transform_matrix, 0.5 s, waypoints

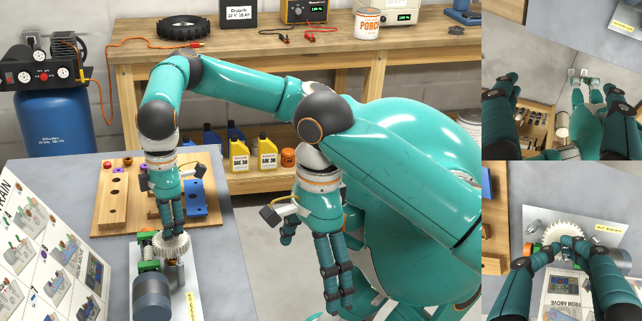R 512 -62 101, 0 6 -100, 0 100 6, 0, tips 0 -9 145, 12 6 147, -12 9 147. L 394 266 228, 0 0 -100, 0 -100 0, 126, tips 0 75 145, 12 -74 147, -12 -74 147. Base. Camera 716 741 742, -35 -79 -51, -91 41 -1
right matrix: -1.000 0.000 -0.002 0.512 0.000 0.998 0.057 -0.062 0.002 0.057 -0.998 0.101; gripper: 0.000; thumb: 0.000 -0.009 0.145; index: 0.012 0.006 0.147; middle: -0.012 0.009 0.147
left matrix: 1.000 0.001 0.000 0.394 0.001 -1.000 0.000 0.266 0.000 0.000 -1.000 0.228; gripper: 0.126; thumb: 0.000 0.075 0.145; index: 0.012 -0.074 0.147; middle: -0.012 -0.074 0.147
base: 0.000 0.000 0.000

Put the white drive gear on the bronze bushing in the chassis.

right matrix: -0.999 -0.035 -0.003 0.512 -0.035 0.998 0.057 -0.062 0.001 0.058 -0.998 0.098; thumb: 0.000 -0.003 0.143; index: 0.012 0.001 0.145; middle: -0.012 0.004 0.145
left matrix: 1.000 0.001 0.001 0.394 0.001 -1.000 0.000 0.266 0.001 0.000 -1.000 0.228
